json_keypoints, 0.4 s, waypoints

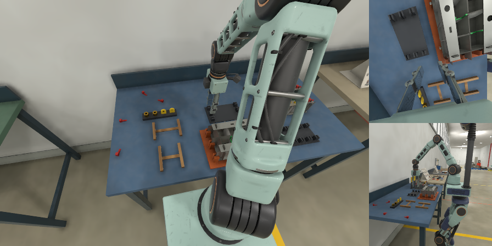R 479 -111 158, 0 0 -100, -100 2 0, 46. Base. Camera -8 121 729, 58 -12 -81, -20 -98 0
{"arm": {"points": [479.3, -111.2, 278.0, 512.3, -112.0, 158.0, 445.9, -110.8, 158.1]}, "base": [0.0, 0.0, 0.000]}

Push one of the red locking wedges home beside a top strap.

{"arm": {"points": [479.2, -111.8, 278.0, 512.3, -112.5, 157.9, 445.9, -111.3, 158.0]}, "base": [15.3, 16.6, 0.000]}
